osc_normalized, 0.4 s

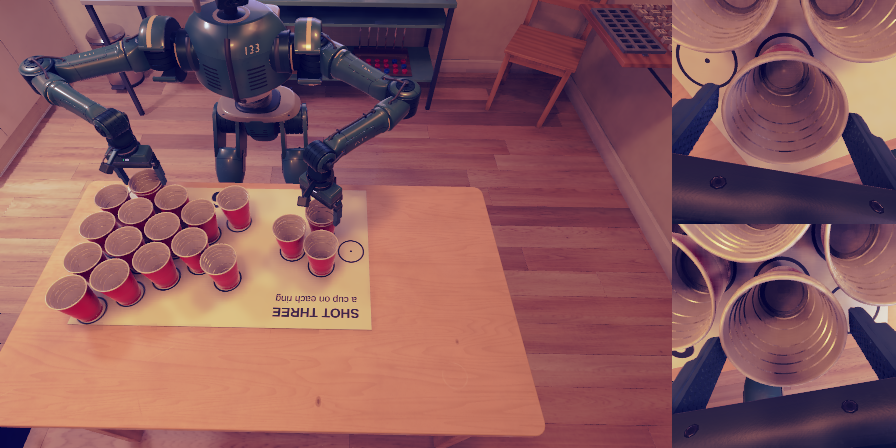R 353 -270 135, 0 0 -100, 0 -100 0, 100. L 458 256 134, -1 0 -100, -65 -76 0, 100. Base. Camera 1108 296 975, -58 0 -81, -1 100 1

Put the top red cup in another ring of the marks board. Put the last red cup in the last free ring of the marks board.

[0.003, 0.005, 0.005, 0.000, 0.000, 0.000, -0.76, 0.000, 0.000, 0.000, 0.000, 0.000, 0.000, -0.76, 0.000, 0.000, 0.000]
